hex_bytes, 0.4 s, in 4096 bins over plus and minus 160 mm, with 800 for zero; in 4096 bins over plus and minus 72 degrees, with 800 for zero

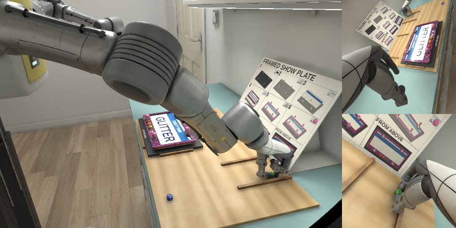R 260 486 641, 1 100 0, 98 -1 22, 3, tips 18 38 122, 18 68 124, 7 47 71, -11 44 63. L -195 289 1234, 0 100 0, -84 0 54, 18, tips 16 -27 122, 17 -75 124, 7 -47 80, -11 -43 72. Base. Camera 500, -3 39 92, 100 7 0

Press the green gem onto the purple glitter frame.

9AF6915E7800800800FEC80080080080080080080080D7E480080D7F3800800800800800800D3A800800800800800800800800800800800800800800800
